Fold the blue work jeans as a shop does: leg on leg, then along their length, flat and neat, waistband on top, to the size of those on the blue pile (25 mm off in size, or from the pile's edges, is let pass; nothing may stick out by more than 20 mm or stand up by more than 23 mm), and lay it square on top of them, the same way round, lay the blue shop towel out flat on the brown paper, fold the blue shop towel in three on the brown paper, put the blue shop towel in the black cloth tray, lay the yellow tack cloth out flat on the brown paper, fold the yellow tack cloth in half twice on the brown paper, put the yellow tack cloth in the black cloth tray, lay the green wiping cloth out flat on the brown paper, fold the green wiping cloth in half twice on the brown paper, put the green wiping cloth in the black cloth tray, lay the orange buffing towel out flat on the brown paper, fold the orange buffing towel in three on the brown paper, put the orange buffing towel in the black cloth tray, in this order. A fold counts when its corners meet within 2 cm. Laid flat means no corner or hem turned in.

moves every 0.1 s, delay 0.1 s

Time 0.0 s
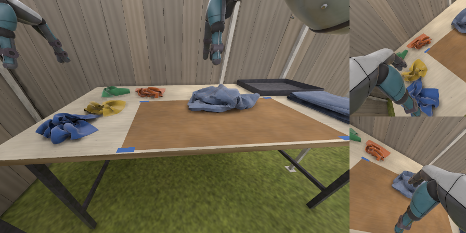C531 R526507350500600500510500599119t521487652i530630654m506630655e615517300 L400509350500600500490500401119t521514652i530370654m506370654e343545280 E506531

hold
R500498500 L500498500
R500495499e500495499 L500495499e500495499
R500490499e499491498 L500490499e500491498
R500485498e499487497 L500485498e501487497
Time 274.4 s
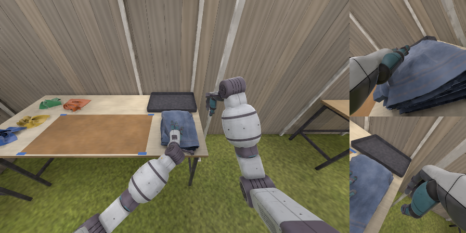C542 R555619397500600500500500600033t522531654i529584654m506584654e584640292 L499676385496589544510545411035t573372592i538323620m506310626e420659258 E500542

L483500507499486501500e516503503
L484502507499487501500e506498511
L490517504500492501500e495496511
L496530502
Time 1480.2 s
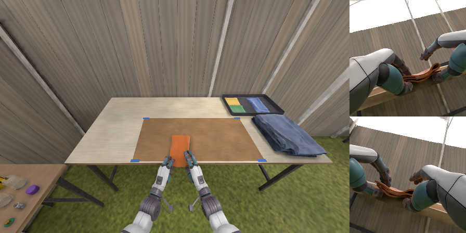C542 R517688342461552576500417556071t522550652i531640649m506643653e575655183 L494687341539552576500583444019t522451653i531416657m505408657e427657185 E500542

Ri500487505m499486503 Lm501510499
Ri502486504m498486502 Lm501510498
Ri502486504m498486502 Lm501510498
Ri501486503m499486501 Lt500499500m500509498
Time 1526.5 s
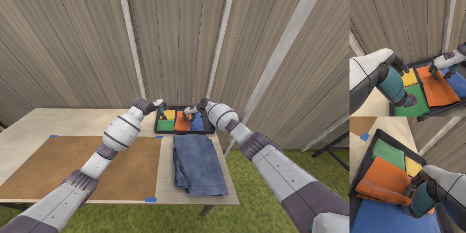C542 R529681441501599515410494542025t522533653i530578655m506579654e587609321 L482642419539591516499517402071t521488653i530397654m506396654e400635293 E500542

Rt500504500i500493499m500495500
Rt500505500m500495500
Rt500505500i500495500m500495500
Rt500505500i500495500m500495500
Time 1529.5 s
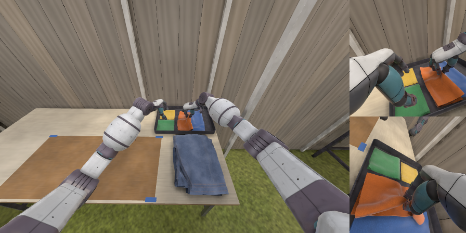C542 R527669441501599515410495542004t518540654i529562654m506566655e591605321 L482642419539591516499517402071t521488653i530397654m506396654e400635293 E500542

hold
hold
hold
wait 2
R497494500t505527492i500487495m500492497 L495500499
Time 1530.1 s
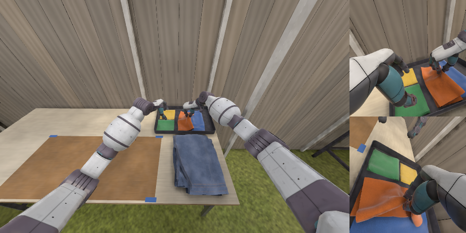C542 R526667441501599515410494542004t518540654i529562654m506566655e591605321 L482642419539591516499517402071t521488653i530397654m506396654e400635293 E500542

R494487501t505530490i500485494m501491496 L489500498
R493484501t505531490 L487499497
R494485500i500484493m501490495 L487499497
R495486500 L488499497
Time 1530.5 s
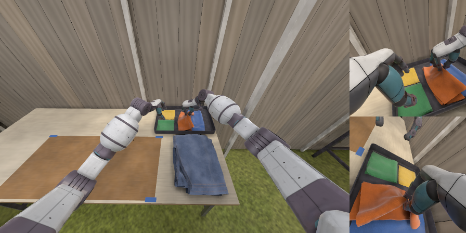C542 R524663441501599515410494542004t519540654i529562654m506566655e591604322 L478642419539591516499518402071t521488653i530397654m506396654e398634291 E500542

R495485501 L488499497
R494485501 L488500498
R494486501e501492505 L487500498
R495485501 L487499498
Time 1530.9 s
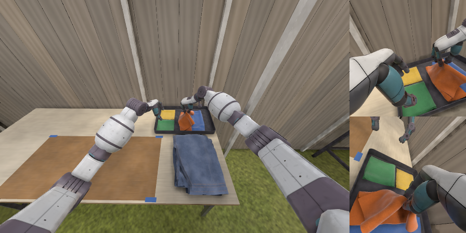C542 R522656442501599515410494542003t519542654i529564655m506566655e591602323 L473642417539591516499518402071t521488653i530397654m506396654e394634289 E500542

R497484500500500501500 L486499497
R499484500499501502500 L486500497
R502484500499502502500 L486500497
R502483500500502502500 L486499498
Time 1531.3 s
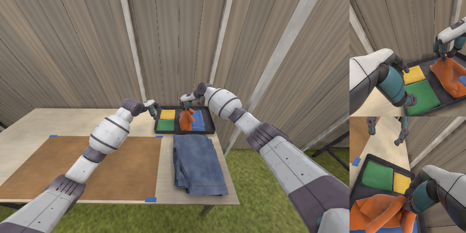C542 R521650442500599515410493543003t519542654i529564655m506566655e593599324 L467641416539591516499518402071t521488653i530397654m506396654e390633287 E500542

R502484500500502502500 L485499498
R502484500499503502500 L485499497
R502484500499502502500 L486499497
R502485500500502503500 L486499497
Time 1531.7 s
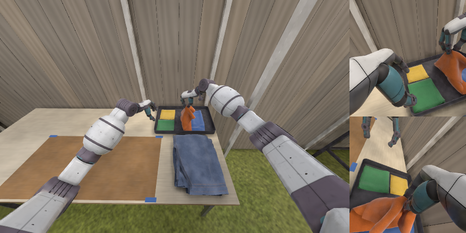C542 R521642442498599514412491546003t518542654i529564655m506566655e595597324 L460641415539591516499518402071t521488653i530397654m506396654e385632284 E500542

R504485500500503503500 L486499497
R505486499500503502500 L487500497
R506484499500503502500 L487499498
R506485499500503502500 L488499498
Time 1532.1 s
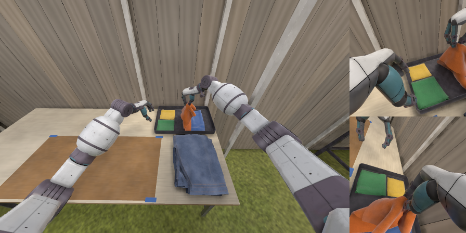C542 R523636441495599514414488550003t518542654i529564655m506566655e598596323 L454641414539591516499518402071t521488653i530397654m506396654e381631281 E500542

R505485500500502502500 L488499497
R506486500500503503500e510495498 L487500497
R507485499500503503500 L487500498
R507485499500503502500 L488500497
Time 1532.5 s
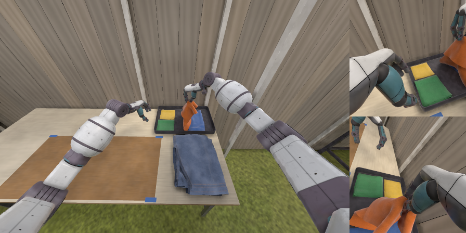C542 R525629441492599515417485553003t518542654i529564655m506566655e602594322 L449640413539591516499518402071t521488653i530397654m506396654e378629279 E500542

R505485499500502502500 L489498498
R503492499 L493499499
R501498500500501501500
L500501500
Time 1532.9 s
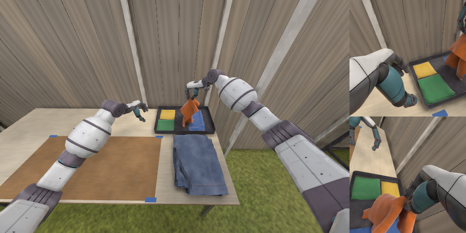C542 R527623441490598515419483556003t518542654i529564655m506566655e605593322 L444640412539591516499518402071t521488653i530397654m506396654e375628278 E500542

Rt506529490
hold
hold
hold
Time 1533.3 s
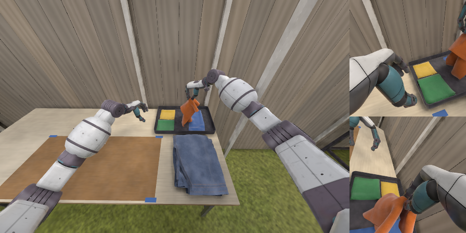C542 R527623441489598515419482556003t518542654i529564655m506566655e605593321 L444640412539591516499517402071t521488653i530397654m506396654e375628277 E500542

R500499499 L500499500
hold
R501500500
hold
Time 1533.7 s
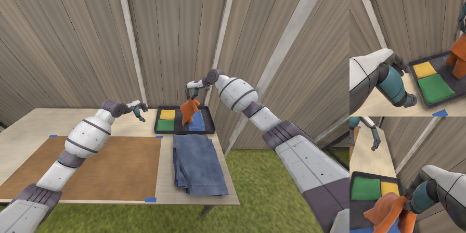C542 R527623441489598515419482556003t518542654i529564655m506566655e605593321 L444640412539591516499517402071t521488653i530397654m506396654e375628277 E500542

hold
hold
hold
hold
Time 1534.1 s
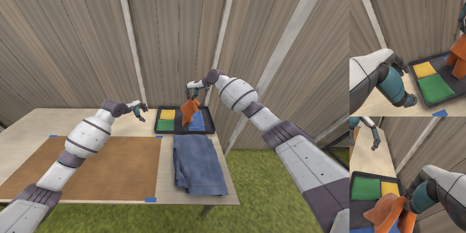C542 R528623441489598515419482556003t518542654i529564655m506566655e605593321 L444640412539591516499517402071t521488653i530397654m506396654e375628277 E500542

hold
hold
hold
hold
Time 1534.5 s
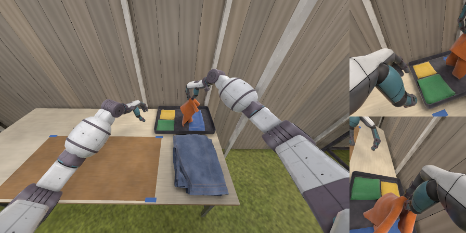C542 R527623441489598515419482556003t518542654i529564655m506566655e605593321 L444640412539591516499517402071t521488653i530397654m506396654e375628277 E500542

hold
hold
hold
hold
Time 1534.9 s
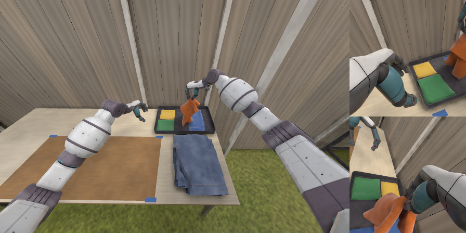C542 R527623441489598515419482556003t518542654i529564655m506566655e605593321 L444640412539591516499517402071t521488653i530397654m506396654e375628277 E500542

hold
hold
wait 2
R499491499501502501500
R499482499501504502500
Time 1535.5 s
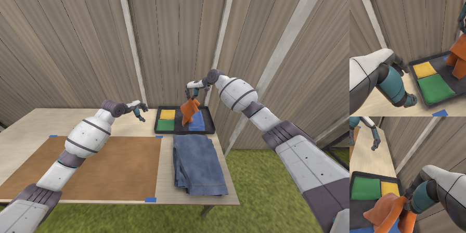C542 R527623441489598515419482556003t518542654i529564655m506566655e605593321 L444640412539591516499517402071t521488653i530397654m506396654e375628277 E500542

R499478499500505502500
R498480498500504502500 L500500499
R498481499500504502500
R499480500500505502500
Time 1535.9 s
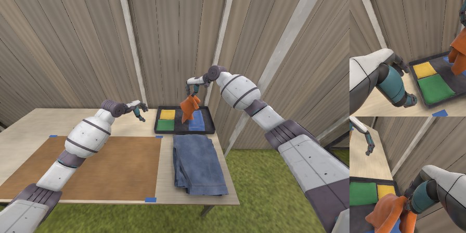C542 R527615440487598517424480561003t518542654i529564655m506566656e607591321 L444640412539591516499517402071t521488653i530397654m506396654e375628277 E500542

R499480499500506503500
R498482498501507503500
R497484498501508503500
R495484498501510504500
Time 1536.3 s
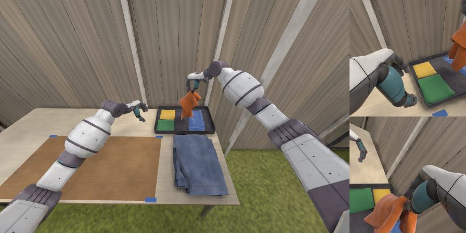C542 R526607440485597518430477568003t518542654i529564655m506567656e609590320 L444640412539591516499517402071t521488653i530397654m506396654e375628277 E500542

R495485498501511504500
R495486498501510504500e505498497
R495485498501510505500
R495484497501511504500
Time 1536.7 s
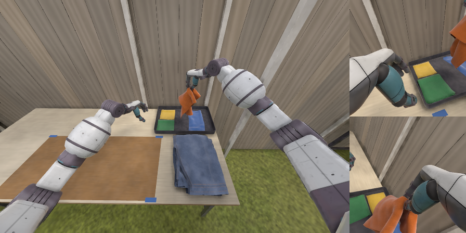C542 R524600439483596522443472577003t517542654i529564655m506567656e611590319 L444640412539591516499517402071t521488653i530397654m506396654e375628277 E500542

R496487497500511504500
R496486498501510504500
R494488498502510504500
R493492497502511503500
